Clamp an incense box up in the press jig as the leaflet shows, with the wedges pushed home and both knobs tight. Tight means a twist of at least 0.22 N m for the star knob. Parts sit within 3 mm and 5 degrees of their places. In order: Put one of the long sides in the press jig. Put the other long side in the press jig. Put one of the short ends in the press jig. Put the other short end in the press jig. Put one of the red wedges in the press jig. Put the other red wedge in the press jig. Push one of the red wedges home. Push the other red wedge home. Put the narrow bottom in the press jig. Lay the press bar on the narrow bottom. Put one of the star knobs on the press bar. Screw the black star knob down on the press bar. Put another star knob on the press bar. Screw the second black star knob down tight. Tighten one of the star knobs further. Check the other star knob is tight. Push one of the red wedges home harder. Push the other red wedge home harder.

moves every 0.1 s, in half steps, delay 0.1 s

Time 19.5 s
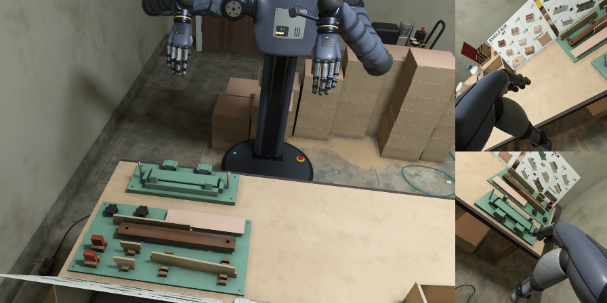C540 R468653547500600500491500400096t515488623i521606624m504606625r487607622l472604602e429633635 L571638499500600500509500600096t515512623i521394624m504394625r487393622l472396602e632642540

hold
B503500495
B512500483
B524499467
R496504495 L495504493 B535499452
B543498441
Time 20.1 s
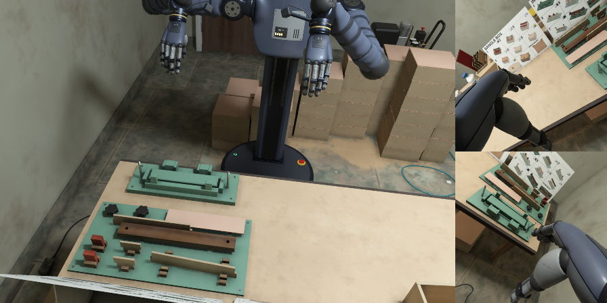C540 R461653548500600500484500401096t515488623i521606624m504606625r487607622l472604602e428633637 L560638493500600500516500599096t515512623i521394624m504394625r487393622l472396602e626642532

B548497434
R497500501 L497500501 B549497431
L498498504 B547497435
B542498442
B535498453
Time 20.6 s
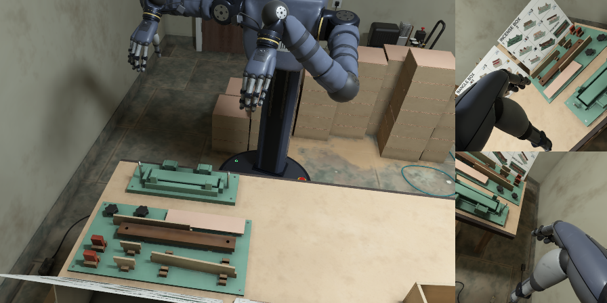C540 R434653552500600500460500408096t515488623i521606624m504606625r487607622l472604602e425634646 L517638474500600500540500592096t515512623i521394624m504394625r487393622l472396602e592642497

B525499466
B513499483
R506496501 L509496505 B505500500
R508496502 B506500514
B512500527
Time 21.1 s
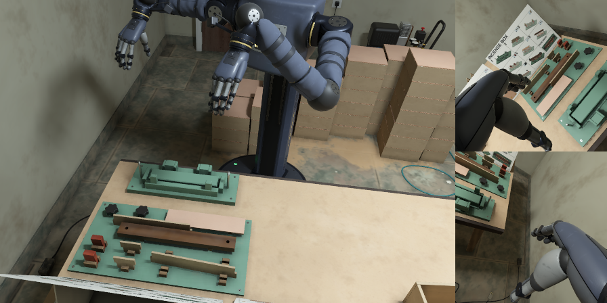C540 R426653553500600500453500412096t515488623i521606624m504606625r487607622l472604602e424633650 L503638470500600500546500589096t515512623i521394624m504394625r487393622l472396602e575642484

R499502493 L500504491 B518500539
R497504489 B523501551
L501502494 B528501561
B531502568
R505498498 B533502573
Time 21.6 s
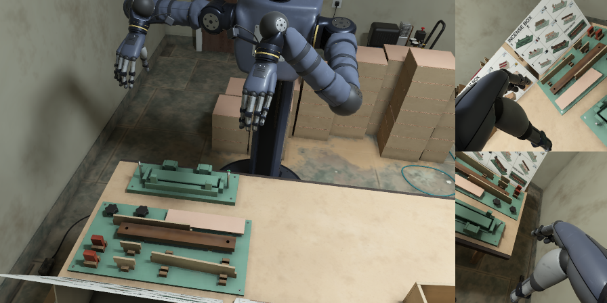C540 R433653519500600500470500405096t515488623i521606624m504606625r487607622l472604602e414632619 L523638451500600500530500595096t515512623i521394624m504394625r487393622l472396602e590642479

B535502575
R501500498 B535502575
B534502574
L504500502 B532502570
B529502563
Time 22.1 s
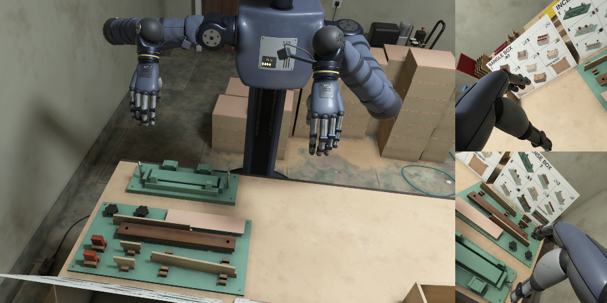C540 R455653470500600500497500400096t515488623i521606624m504606625r487607622l472604602e409631562 L560638430500600500503500600096t515512623i521394624m504394625r487393622l472396602e617642475

B525501553
L498498504 B520501541
R495498504 B514501530
L495498504 B508500517
R497498505 L495498504
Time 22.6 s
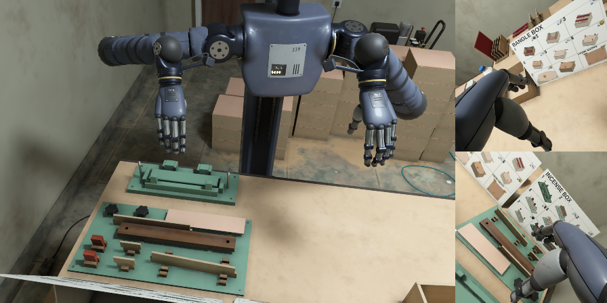C540 R474653445500600501514501401096t515488623i521606624m504606625r487607622l472604602e415632524 L585639423500600500486500599096t515512623i521394624m504394625r487393622l472396602e635642477

hold
hold
hold
hold
hold
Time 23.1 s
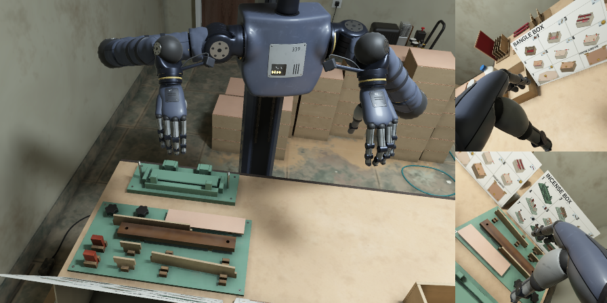C540 R474653445500600500514500401096t515488623i521606624m504606625r487607622l472604602e415633522 L585638423500600500486500599096t515512623i521394624m504394625r487393622l472396602e635642477

L500498500
hold
hold
hold
R500496500 L500498500
R500486500e500488500 L500486500e500488500
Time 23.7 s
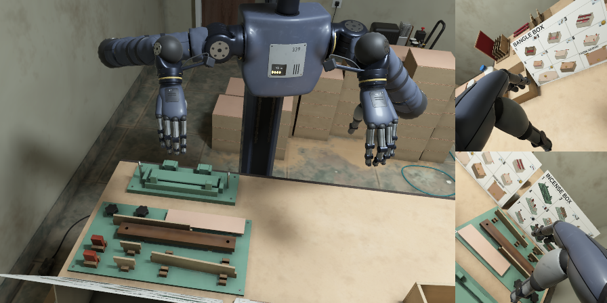C540 R474653445500600500514500401096t515488623i521606624m504606625r487607622l472604602e415633522 L585638423500600500486500599096t515512623i521394624m504394625r487393622l472396602e635642477

R500472500e500472500 L500472500e500472500
R502460501e500458500 L502458501e500460500
R502450501e500450500 L501448503e498452499
R502446501e500448500 L502446501e498450499
R500452500e500452500 L500452500e500452500
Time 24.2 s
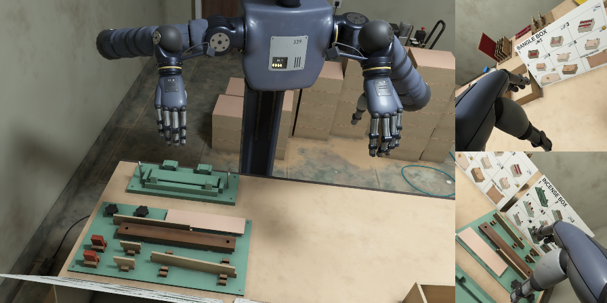C540 R474644445500600500514500401096t515488623i521606624m504606625r487607622l472604602e415624522 L585629423500600500486500599096t515512623i521394624m504394625r487393622l472396602e635633477

R500456500e500456500 L500456500e500456500
R500458500e500458500 L500458500e500456500
R500454500e500456500 L500456500e500456500
R500456500e500456500 L500456500e500456500
R499462502e499462502 L500460500e502460501
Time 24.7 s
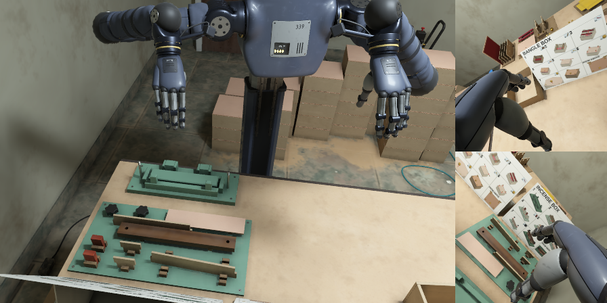C540 R474632445500600500514500401096t515488623i521606624m504606625r487607622l472604602e415611522 L585617423500600500486500599096t515512623i521394624m504394625r487393622l472396602e635621476

R499474502e499474502 L500472500e504468502
R500486500e500488500 Le504484502
hold
hold
hold
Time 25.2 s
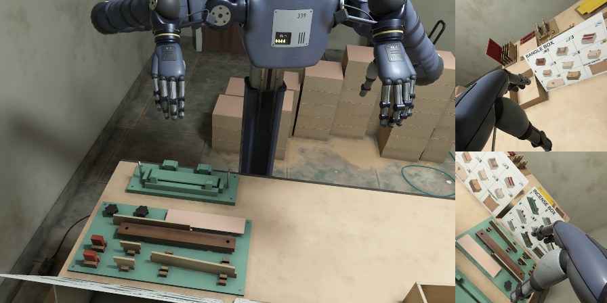C540 R474626446500600500514500401096t515488623i521606624m504606625r487607622l472604602e415605522 L585611423500600500486500599096t515512623i521394624m504394625r487393622l472396602e635614477

L501498503
hold
Rr500499500
Ri501500500m501500500r500482501l500495503
Ri502500500r501452490l503467506
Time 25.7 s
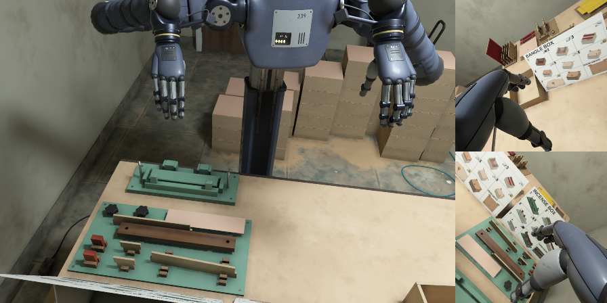C540 R474626446500600500514500401096t515488623i521606624m504606625r487607622l472604602e415605522 L585611423500600500486500599096t515512623i521394624m504394625r487393622l472396602e635614477

Rm502500500r502437461l507440489
Ri502500500r502454449l507441461
Rr502480458l502468454
Rr501497482l501493468
Rl501501490
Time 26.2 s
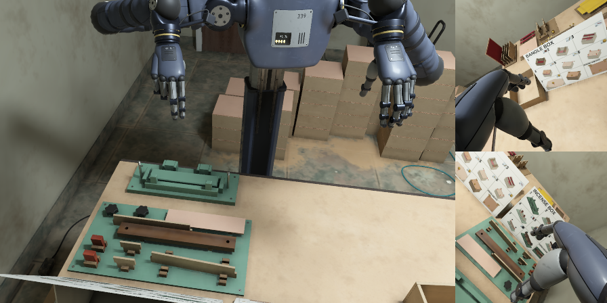C540 R474626445500600500514500401096t515488623i524605624m506606625r490540575l478537573e415605522 L585611423500600500486500599096t515512623i521394624m504394625r487393622l472396602e635614477

Rt500503501i500494501m500497500r500500495l501500495
R500504500t500511501i500485501m500488500
R497512496t500511501i500486501m500488500
R495522493500502500500t500512500i500489500m500488500
R490532490500504500500t500511500i500489500m500488500
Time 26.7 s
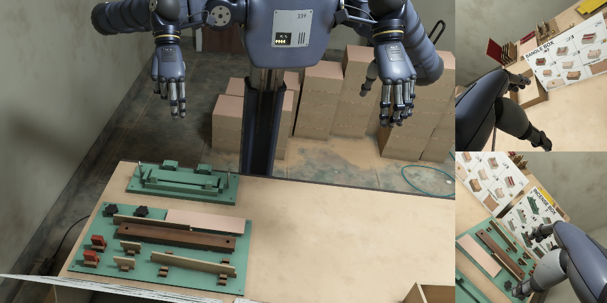C540 R473627445500600500514500401082t515497625i524592626m506597625r490540566l479539559e415606522 L585611423500600500486500599096t515512623i521394624m504394625r487393622l472396602e635614477

R487544486500504500500t500513500i500489500m500488500
R483556481500506500500t500514500i500489500m500488500
R478568478500508500500t500512500i500488500m500488500
R472578476500508500500t500510500i500488500m500488500
R473584474500508500500t500509500i500494500m500488500e506536515
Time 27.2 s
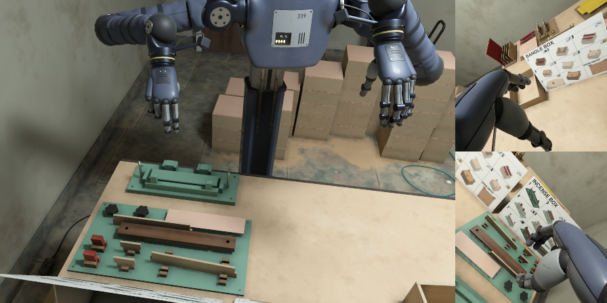C540 R469640441500600500509500400048t515515624i524577626m506579625r490540566l479539559e416616523 L585611423500600500486500599096t515512623i521394624m504394625r487393622l472396602e635614477

R473584474499508502500t500509500i500495500m500495500
R473584474499508502500t500503500m500496500
R473586471498508499500t500503500
R473584471498508499500t500504499i500496499m500496499
R472586473500508500500t500502500i500500499m500499500
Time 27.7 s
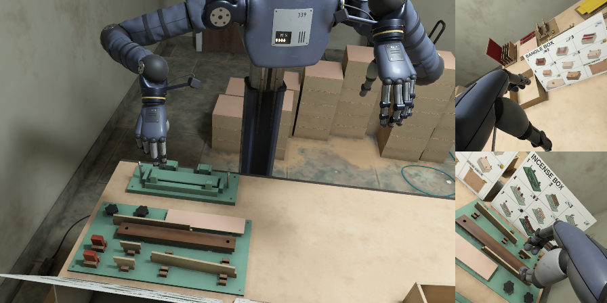C540 R461663433500600500501500400029t515524624i524568626m506568625r490540566l479539559e418624526 L585611423500600500486500599096t515512623i521394624m504394625r487393622l472396602e635614477

R471586475499510502500
R473584478499510502500i500502500
R477584480498508499500
R480582482498508499500
R487578486499508502500
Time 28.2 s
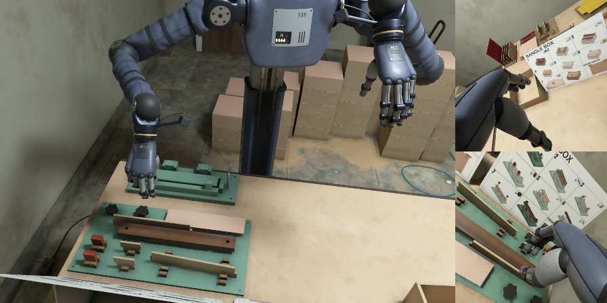C540 R454687427501600501494501400026t515526624i524567625m506567625r490540566l479539559e423637525 L585611423500600500486500599096t515512623i521394624m504394625r487393622l472396602e635614477

R492570489499506502500
R497558494498504499500
R498544499500504500500
R499530502
R500518500499502502500
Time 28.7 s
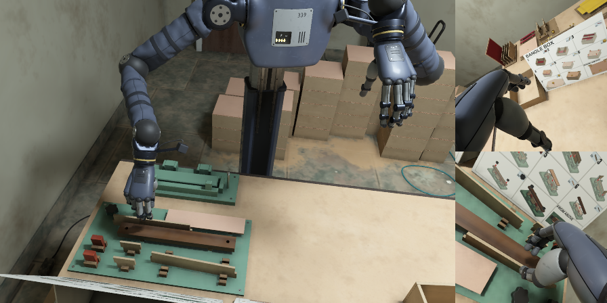C540 R452705424501600501488501401026t515526624i524568625m506567625r490540566l479539559e429647525 L585611423500600500486500599096t515512623i521394624m504394625r487393622l472396602e635614477

R500508500
hold
hold
R500500500
R500506500
R502510501
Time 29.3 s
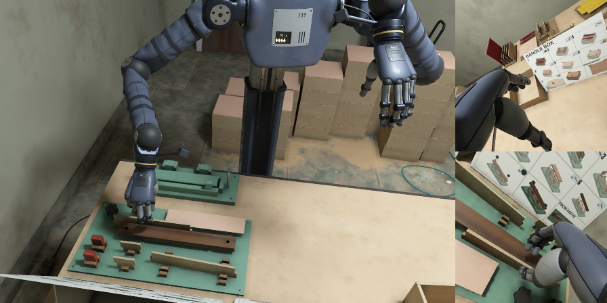C540 R451708424500600500487500401026t515526624i524568625m506567625r490540566l479539559e430648525 L585611423500600500486500599096t515512623i521394624m504394625r487393622l472396602e635614477

R502510501
R500510500
R500510500
R500510500
R499510502
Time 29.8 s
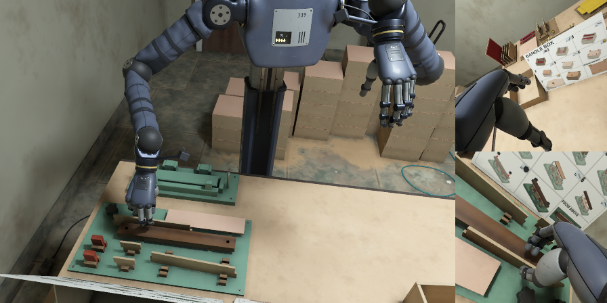C540 R452711424500600500487500401026t515526624i524568625m506567625r490540566l479539559e431650525 L585611423500600500486500599096t515512623i521394624m504394625r487393622l472396602e635614477

R499510502
R502510501
R502510501
hold
R500502500
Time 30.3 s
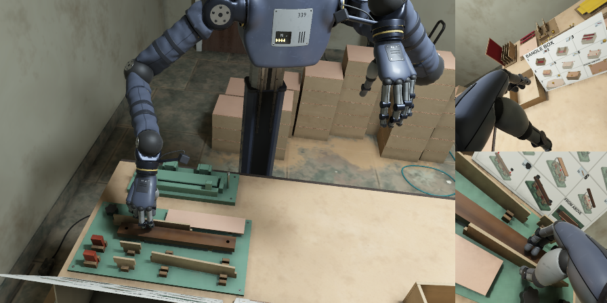C540 R452713425500600500487500401026t515526624i524568625m506567625r490540566l479539559e432651525 L585611423500600500486500599096t515512623i521394624m504394625r487393622l472396602e635614477

R500502500
hold
R500502500
hold
R501502498
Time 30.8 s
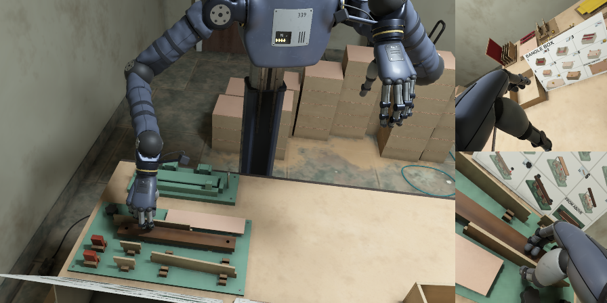C540 R452714425500600500487500401026t515526624i524568625m506567625r490540566l479539559e432651525 L585611423500600500486500599096t515512623i521394624m504394625r487393622l472396602e635614477

hold
R500502500
R501502503
R501504503
hold
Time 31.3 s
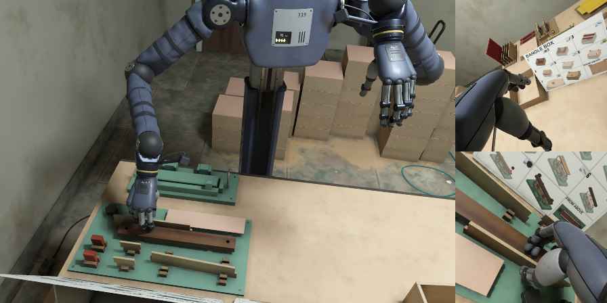C540 R452715425500600500487500401026t515526624i524568625m506567625r490540566l479539559e432652525 L585611423500600500486500599096t515512623i521394624m504394625r487393622l472396602e635614477

R500502500
R501502498
hold
R500502500
R500502500
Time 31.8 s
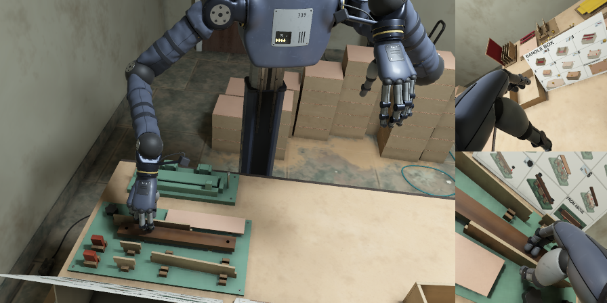C540 R452715424500600500487500401026t515526624i524568625m506567625r490540566l479539559e433652525 L585611423500600500486500599096t515512623i521394624m504394625r487393622l472396602e635614477

R502504501
hold
hold
R500500500m501501500
Ri500500501
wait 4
R499500502
Rt500505500i500495500m499496500
R499498502498500499500i500493500m499495500
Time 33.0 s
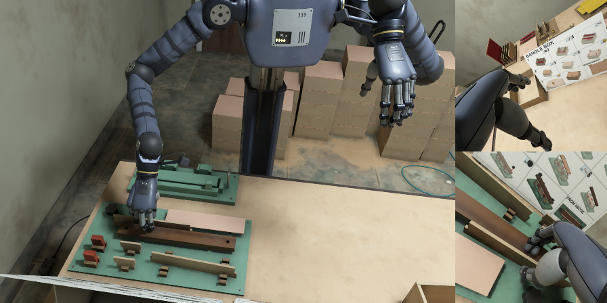C540 R452715424500600500487500401026t515526624i524567626m507568625r490540566l479539559e433652525 L585611423500600500486500599096t515512623i521394624m504394625r487393622l472396602e635614477

Rt500505500i500493499
Rt500505500i500493499m500495500
Rt500504500i500494500m500495500
Rt500504500
Rt500505500i500495500m500495500
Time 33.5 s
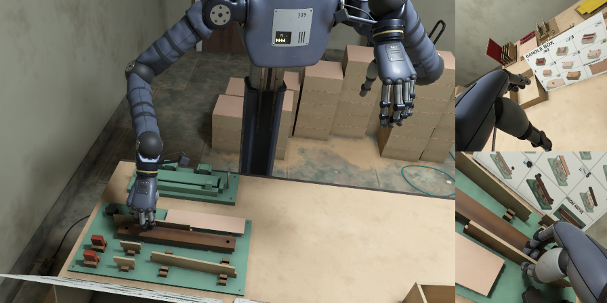C540 R452715425500600499487499401009t515534625i524557626m506560625r490540566l479539559e433652525 L585611423500600500486500599096t515512623i521394624m504394625r487393622l472396602e635614477

Rt500505500i500494500m500495500
Rt500505500m500495500
Rt500500499i499499499m500495500
Rt500505498i499494498m500499499
Rt501514495i498491497m500496497r500501498l500501499
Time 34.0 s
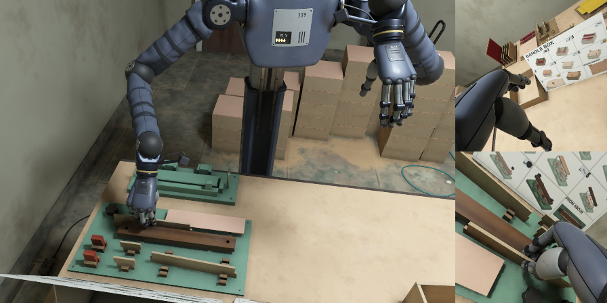C540 R452715425500600499487499401003t515535625i524553626m506554626r490540566l479539559e433652525 L585611423500600500486500599096t515512623i521394624m504394625r487393622l472396602e635614477

Rt502524492i498490496m500494496r500500497l501500497
Rt503526490m500493496l501501497
Ri497490496r500500497
R502500501500502500500r500500497l501500498
R500500500502506501500m499492496l500500498
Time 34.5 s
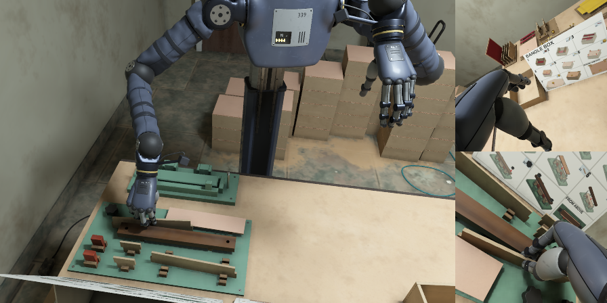C540 R452715425500600499487499401000t515537625i525550626m507553624r490540562l479540556e433652525 L585611423500600500486500599096t515512623i521394624m504394625r487393622l472396602e635614477

R499498497502510501500r500500497l500500498
R499498497500514500500
R501496498500514500500r500501497l500501498
R501496498500512500500
R501494498500510500500
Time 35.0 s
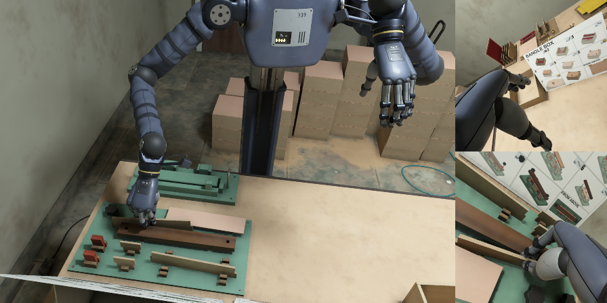C540 R452715424500600500477500403000t514537625i525549625m507554625r490540559l479540553e435654525 L585611423500600500486500599096t515512623i521394624m504394625r487393622l472396602e635614477

R500494500t505524491i497492497r500501498l500501498
R500494500
hold
Rt506524490r499502499
hold
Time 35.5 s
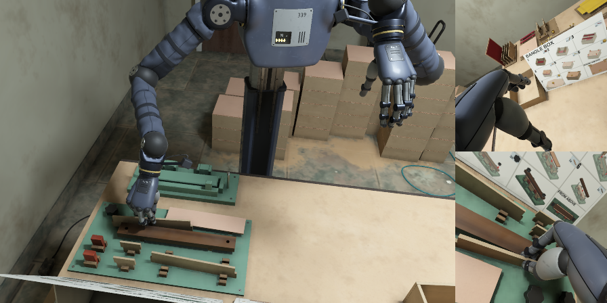C540 R452714424500600500473500404000t514537625i525550626m507554625r490541556l478541551e436655525 L585611423500600500486500599096t515512623i521394624m504394625r487393622l472396602e635614477

hold
R500496500
R500492500
R501484498
R500476500
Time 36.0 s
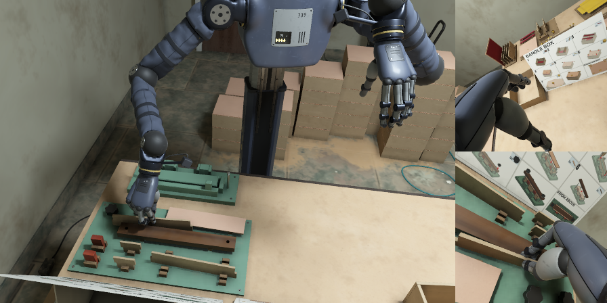C540 R452713424500600500473501404000t515537625i525550626m507554625r490543556l478541551e435655525 L585611423500600500486500599096t515512623i521394624m504394625r487393622l472396602e635614477

R500468500
R501462503
R500452500
R500444500500502500500
R504438505
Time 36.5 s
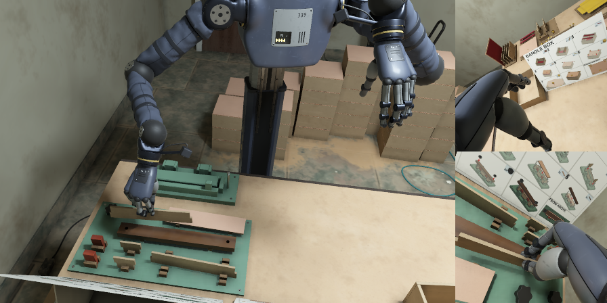C540 R452702424500600500473500404000t515537625i525550626m507554625r490543556l478541551e432651524 L585611423500600500486500599096t515512623i521394624m504394625r487393622l472396602e635614477

R508440514500502500500t507524490m498490495
R516460534500502500500
R521480553500502500500
R525494562500504500500
R527498563
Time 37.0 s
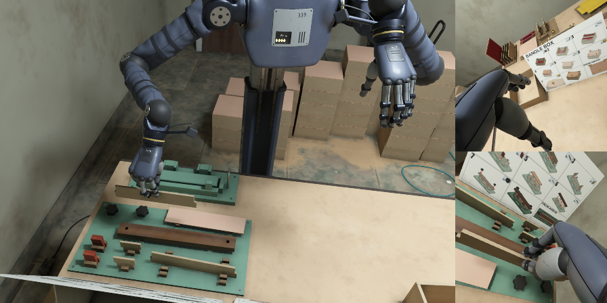C540 R455691433500600500471500404000t515537625i525551626m506554625r490543556l478541551e428647529 L585611423500600500486500599096t515512623i521394624m504394625r487393622l472396602e635614477

R529498564502502501500
R529498564502502501500m500492496
R529496564500502500500e496494541
R527496563500502500500
R527498563502502501500
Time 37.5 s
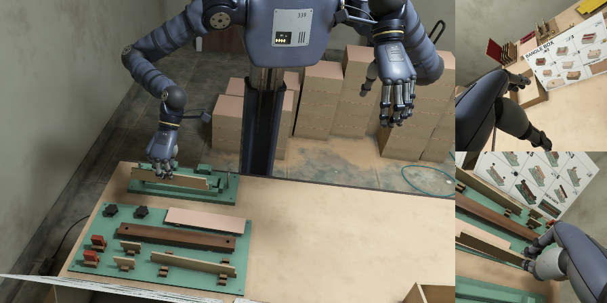C540 R463691450500600499469499405000t516537625i525551626m507554625r490543556l478541551e427646541 L585611423500600500486500599096t515512623i521394624m504394625r487393622l472396602e635614477

R528504561502502501500
R523514554
R519526545
R511534529
R504538514
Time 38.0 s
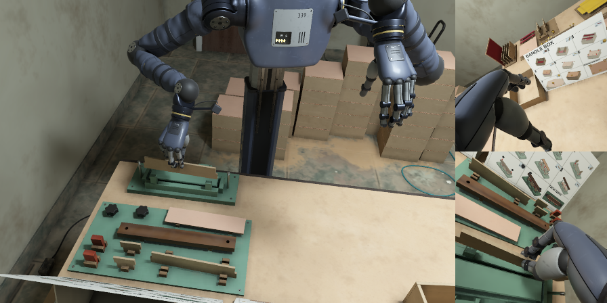C540 R470694464499600500468499405000t516537625i525551626m507554625r490543556l478541551e429647553 L585611423500600500486500599096t515512623i521394624m504394625r487393622l472396602e635614477

R501534503
R500526500e504502505
R500518500t506525490m499491495
R500510500
R500504500
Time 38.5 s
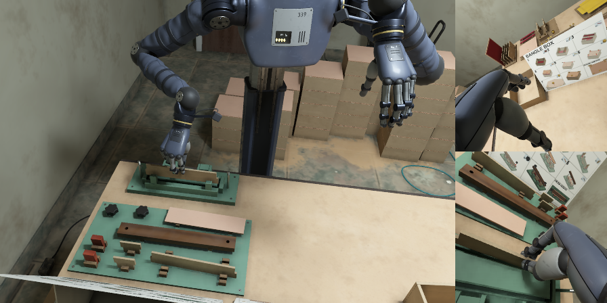C540 R470702465499600500468500405000t516537625i525551626m507554625r490543556l478541551e432649555 L585611423500600500486500599096t515512623i521394624m504394625r487393622l472396602e635614477

hold
hold
R502502501496498503500
R501506503495496504500
R501508503497496505500
R502508501498498504500
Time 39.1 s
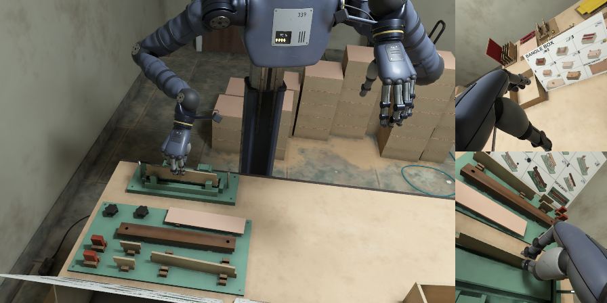C540 R470703465497600498469497405000t516537625i525551626m507554625r490543556l478541551e432649556 L585611423500600500486500599096t515512623i521394624m504394625r487393622l472396602e635614477

R503508499497498501500
R500508500
R500508500
R500506500
R500504500
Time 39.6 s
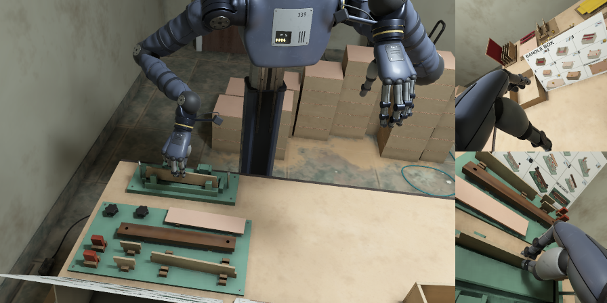C540 R470705465496600497471496404000t516537625i525551626m507554625r490543556l478541551e433650557 L585611423500600500486500599096t515512623i521394624m504394625r487393622l472396602e635614477

hold
hold
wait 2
R500500500500498500500
hold
R500500500501498498500
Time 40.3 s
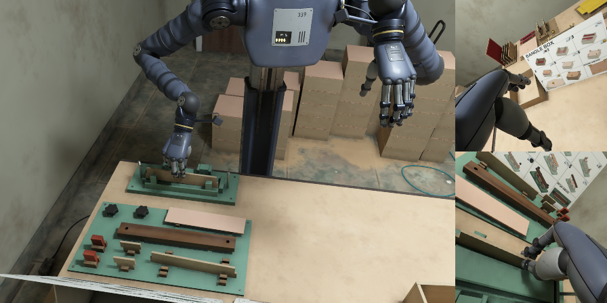C540 R470706465496600497471496404000t516537625i525551626m507554625r490543556l478541551e433650557 L585611423500600500486500599096t515512623i521394624m504394625r487393622l472396602e635614477

R500502500501498498500
R499504502500498500500
R501504503t507525489i497492497m498490495
R502504501
R500504500
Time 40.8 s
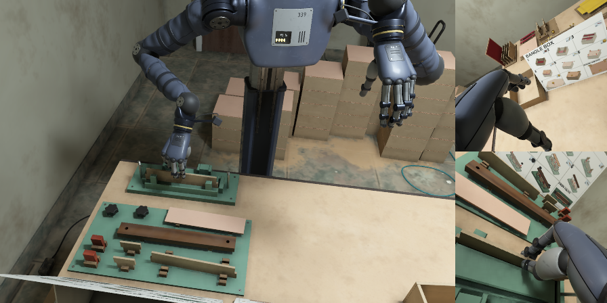C540 R470707465497600497473496404000t516537625i525551626m507554625r490543556l478541551e433649557 L585611423500600500486500599096t515512623i521394624m504394625r487393622l472396602e635614477

R500504500
R500506500
R500506500
R498506499
R498506499
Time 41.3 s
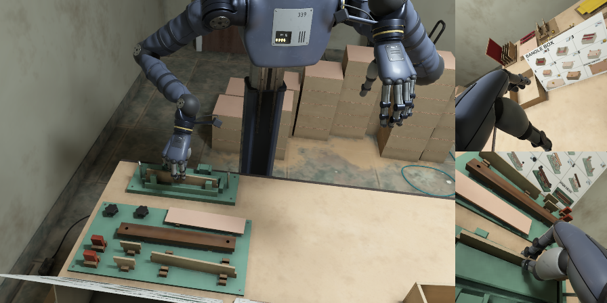C540 R470708465497600497473496404000t516538625i525551626m506554625r490543556l478541551e433650558 L585611423500600500486500599096t515512623i521394624m504394625r487393622l472396602e635614477

R500506500
R500506500
R498506499
R497506501
R499506502
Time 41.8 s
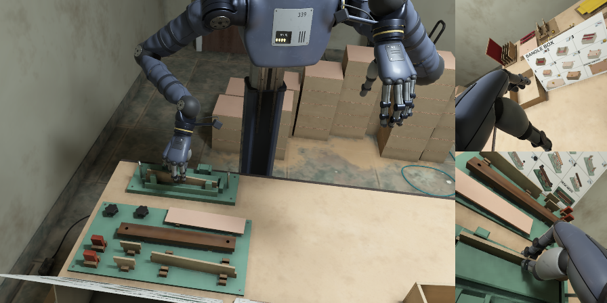C540 R470709465497600497473496404000t516538625i525551626m506554625r490543556l478541551e434651558 L585611423500600500486500599096t515512623i521394624m504394625r487393622l472396602e635614477

R500498500
hold
hold
R500500500
Rt505525490
hold
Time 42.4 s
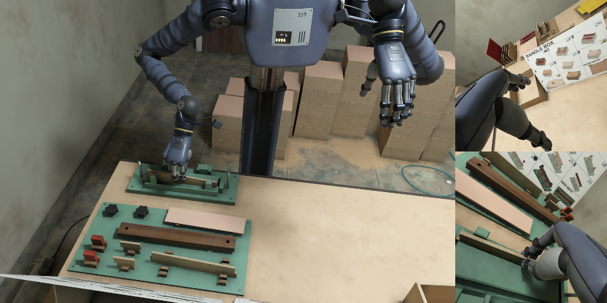C540 R470709465497600497473496404000t516538625i525551626m506554625r490543556l478541551e434651558 L585611423500600500486500599096t515512623i521394624m504394625r487393622l472396602e635614477

R497502501
hold
R499502502501500498500
R499502502
R499504502499500497500
hold
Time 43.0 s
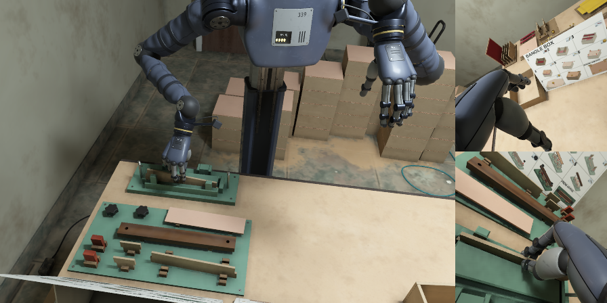C540 R470710465497600497473496404000t516538625i525551626m506554625r490543556l478541551e434651558 L585611423500600500486500599096t515512623i521394624m504394625r487393622l472396602e635614477

R500506500499502497500
R500508500
R499508502501500498500
R497510501502500496500
R500500500500500500500
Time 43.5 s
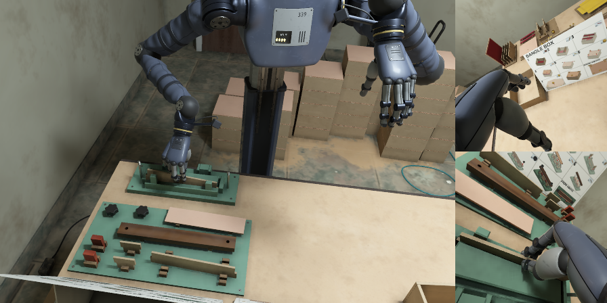C540 R470710465499600496473496404000t516538625i525551626m506554625r490543556l478541551e434650558 L585611423500600500486500599096t515512623i521394624m504394625r487393622l472396602e635614477

hold
hold
hold
hold
hold
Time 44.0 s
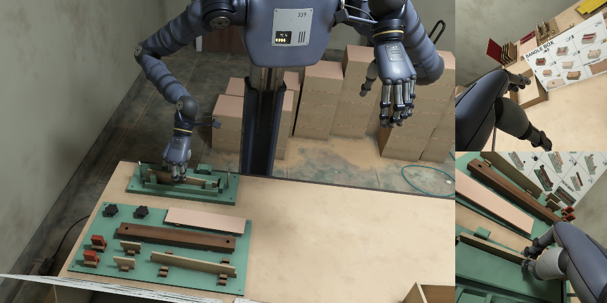C540 R470710465499600496473496404000t516538625i525551626m506554625r490543556l478541551e434651559 L585611423500600500486500599096t515512623i521394624m504394625r487393622l472396602e635614477

R500500500501500498500
R500500500501498498500
R500500500501496498500
R502500501501496498500t504525489i497492497m500490495
R503500499500496500500
